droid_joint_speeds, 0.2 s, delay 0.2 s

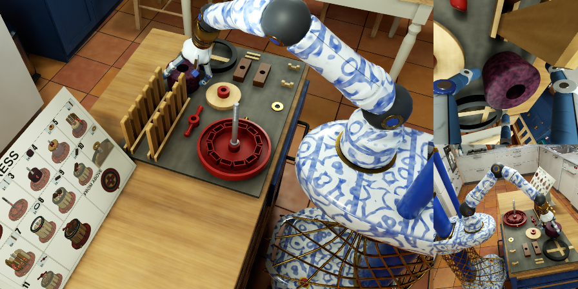R joints -21 47 -48 96 59 38 -42, 633 -127 77, 37 -8 -93, 91 -20 37, 131, tips 0 -56 146, 71 41 147, -71 41 146. Torso joints 594. Base. Camera 205 748 938, 22 -58 -79, -94 -35 0

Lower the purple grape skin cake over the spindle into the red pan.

[0.00, 0.00, 0.00, 0.00, 0.00, 0.00, 0.00, 0.10, 0.000, 0.000, 0.000, 0.000, 0.000, 0.000, 0.000, 0.000, 0.000, 0.000, 0.000, 0.000, 0.00]
